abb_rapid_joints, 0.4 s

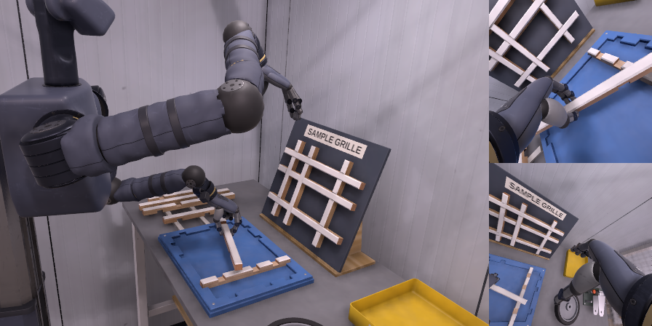R joints 105 14 -73 89 -111 100 -110, 554 11 492, 0 0 -100, 100 0 0, 96, tips 15 -12 123, 21 106 124, 4 106 125, -13 107 122, -28 104 102. L joints 3 21 -22 116 4 -77 28, 475 175 67, 1 1 -100, -100 2 -1, 17, tips 15 -30 124, 24 -62 125, 6 -63 125, -10 -43 56, -22 -42 51. Torso joints 848. Camera 209 -969 712, 25 91 -33, 97 -26 3
T_ROB_R: MoveAbsJ [105.4,14.0,-73.1,89.2,-111.5,100.4,-109.9], vmax, fine, tool0;
T_ROB_R: g_MoveTo 96.0;
T_ROB_R: Set_thumb [14.9,-12.0,123.1];
T_ROB_R: Set_index [21.1,105.6,124.2];
T_ROB_R: Set_middle [3.9,106.3,125.3];
T_ROB_R: Set_ring [-12.6,106.7,121.6];
T_ROB_R: Set_little [-28.2,104.3,102.2];
T_ROB_L: MoveAbsJ [3.4,20.8,-22.4,115.9,3.6,-76.6,28.3], vmax, fine, tool0;
T_ROB_L: g_MoveTo 16.9;
T_ROB_L: Set_thumb [15.0,-30.4,124.2];
T_ROB_L: Set_index [24.1,-62.0,125.5];
T_ROB_L: Set_middle [6.3,-62.7,124.8];
T_ROB_L: Set_ring [-9.9,-43.2,55.8];
T_ROB_L: Set_little [-21.8,-41.6,50.6];
Set_torso [848.1];

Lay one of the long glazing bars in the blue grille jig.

T_ROB_R: MoveAbsJ [105.4,13.8,-73.1,89.1,-111.5,100.4,-109.8], vmax, fine, tool0;
T_ROB_L: MoveAbsJ [8.8,11.6,-29.3,107.9,-12.0,-82.7,43.6], vmax, fine, tool0;
T_ROB_L: g_MoveTo 2.2;
T_ROB_L: Set_thumb [17.0,-46.4,119.2];
T_ROB_L: Set_index [22.5,-52.3,122.5];
T_ROB_L: Set_middle [5.4,-54.8,121.7];
T_ROB_L: Set_ring [-10.2,-42.7,56.1];
T_ROB_L: Set_little [-21.4,-41.4,50.9];
